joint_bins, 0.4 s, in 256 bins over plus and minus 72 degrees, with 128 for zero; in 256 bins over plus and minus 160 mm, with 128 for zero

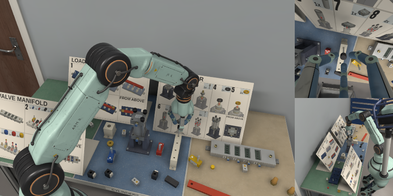R joints 40 36 85 6 54 64, 421 -366 137, 0 0 -100, -31 -95 0, 30, tips 0 -23 146, 20 12 146, -20 12 147. Torso joints 283. Base. Camera -355 -417 979, 72 18 -67, 25 -97 0

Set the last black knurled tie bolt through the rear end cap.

128 130 128 128 126 128 54 128 128 128 128 128 128 128 128 128 128 128 128 128
